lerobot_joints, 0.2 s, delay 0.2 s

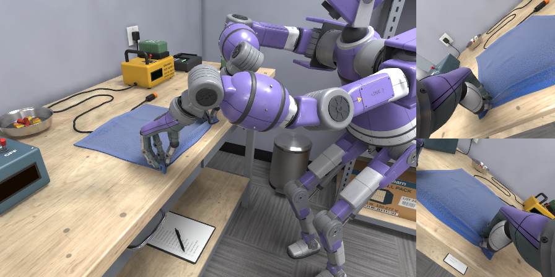R joints 135 17 -100 95 -115 100 -65, 576 -45 671, 2 -1 -100, 77 -64 3, 0, tips 15 35 124, 21 50 125, 5 50 125, -12 47 122. L joints 109 9 -26 40 44 -74 -29, 753 125 671, 7 3 -100, -79 61 -4, 0, tips 15 -34 125, 21 -49 125, 5 -49 126, -12 -47 122. Torso joints 320. Camera 841 687 1039, -30 -82 -49, -94 35 0
{"right_j1.pos": 134.5, "right_j2.pos": 17.3, "right_j3.pos": -99.6, "right_j4.pos": 94.8, "right_j5.pos": -114.7, "right_j6.pos": 99.8, "right_j7.pos": -64.7, "right_grip.pos": 0, "right_thumb_x.pos": 15.0, "right_thumb_y.pos": 35.4, "right_thumb_z.pos": 124.4, "right_index_x.pos": 21.1, "right_index_y.pos": 49.8, "right_index_z.pos": 125.5, "right_middle_x.pos": 5.1, "right_middle_y.pos": 49.9, "right_middle_z.pos": 125.3, "right_ring_x.pos": -12.2, "right_ring_y.pos": 47.2, "right_ring_z.pos": 121.8, "left_j1.pos": 108.5, "left_j2.pos": 8.9, "left_j3.pos": -25.7, "left_j4.pos": 40.1, "left_j5.pos": 44.4, "left_j6.pos": -74.5, "left_j7.pos": -28.7, "left_grip.pos": 0, "left_thumb_x.pos": 14.9, "left_thumb_y.pos": -34.2, "left_thumb_z.pos": 124.6, "left_index_x.pos": 21.4, "left_index_y.pos": -49.3, "left_index_z.pos": 125.3, "left_middle_x.pos": 4.9, "left_middle_y.pos": -49.1, "left_middle_z.pos": 125.8, "left_ring_x.pos": -12.5, "left_ring_y.pos": -47.1, "left_ring_z.pos": 122.0, "t1.pos": 319.8}

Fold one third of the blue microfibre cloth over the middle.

{"right_j1.pos": 135.2, "right_j2.pos": 19.0, "right_j3.pos": -98.4, "right_j4.pos": 99.7, "right_j5.pos": -112.7, "right_j6.pos": 101.7, "right_j7.pos": -62.2, "right_grip.pos": 0, "right_thumb_x.pos": 22.0, "right_thumb_y.pos": 81.4, "right_thumb_z.pos": 97.4, "right_index_x.pos": 18.1, "right_index_y.pos": 22.2, "right_index_z.pos": 110.6, "right_middle_x.pos": 5.0, "right_middle_y.pos": 36.2, "right_middle_z.pos": 117.9, "right_ring_x.pos": -12.2, "right_ring_y.pos": 47.1, "right_ring_z.pos": 121.8, "left_j1.pos": 104.3, "left_j2.pos": 11.7, "left_j3.pos": -25.6, "left_j4.pos": 51.6, "left_j5.pos": 44.4, "left_j6.pos": -80.3, "left_j7.pos": -24.3, "left_grip.pos": 0, "left_thumb_x.pos": 21.7, "left_thumb_y.pos": -81.2, "left_thumb_z.pos": 97.6, "left_index_x.pos": 17.8, "left_index_y.pos": -21.7, "left_index_z.pos": 109.4, "left_middle_x.pos": 5.9, "left_middle_y.pos": -33.1, "left_middle_z.pos": 116.8, "left_ring_x.pos": -12.4, "left_ring_y.pos": -47.7, "left_ring_z.pos": 121.9, "t1.pos": 319.7}
